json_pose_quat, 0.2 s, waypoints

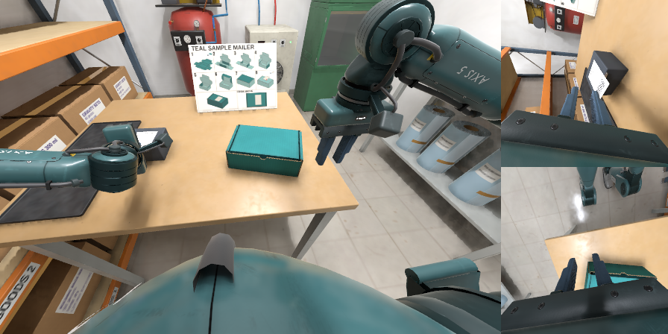R 340 -218 191, 1 0 -100, -1 100 0, 30. L 524 246 156, 90 28 -32, -34 2 -94, 24. Base. Camera 109 -12 433, 68 -11 -72, -15 -99 0
{"right": {"position": [0.340, -0.218, 0.191], "rotation": [0.003, -0.003, 1.000, 0.002], "gripper": 0.030}, "left": {"position": [0.524, 0.246, 0.156], "rotation": [0.490, -0.625, 0.519, -0.317], "gripper": 0.024}, "base": [0.000, 0.000, 0.000]}

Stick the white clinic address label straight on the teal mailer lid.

{"right": {"rotation": [0.002, -0.001, 1.000, 0.003]}, "left": {"position": [0.523, 0.277, 0.111], "rotation": [0.480, -0.626, 0.531, -0.309]}, "base": [0.000, 0.000, 0.001]}
